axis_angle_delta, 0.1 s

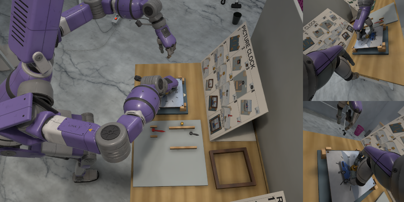R 583 -40 37, 0 -1 -100, 80 61 -1, 13, tips 17 27 107, 18 67 108, 7 44 72, -10 40 65. L 616 151 77, 0 -1 -100, -49 87 -1, 16, tips 15 -25 125, 15 -68 125, 6 -43 74, -10 -41 66. Base. Camera 441 -651 1043, 6 50 -86, 98 -18 -4

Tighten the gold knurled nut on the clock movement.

right position: 0.2 0.0 0.1; rotation: 0.04 0.00 1.00 17.7; gripper: 1.2; thumb: 0.1 0.1 0.0; index: 0.0 0.0 0.0; middle: 0.0 -0.1 0.1; ring: 0.0 0.0 0.1
left position: 0.0 0.0 0.0; rotation: 0.64 0.73 -0.24 0.1; gripper: 1.5; thumb: 0.0 -0.1 0.0; index: 0.0 0.0 0.0; middle: 0.0 0.0 0.0; ring: 0.0 0.0 0.0
